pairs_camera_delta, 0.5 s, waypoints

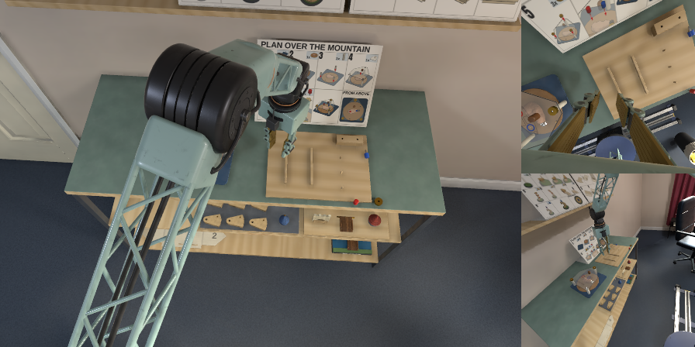R 59 -90 1243, -2 46 89, 80 54 -25, 43. Base. Camera 2021, 1 -46 -89

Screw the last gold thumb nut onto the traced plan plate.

position x=+173 y=+64 z=-32 rotation rx=+0.6 ry=-15.0 rz=-30.6 | base forward=+0 left=+0 turn_left=+0.0
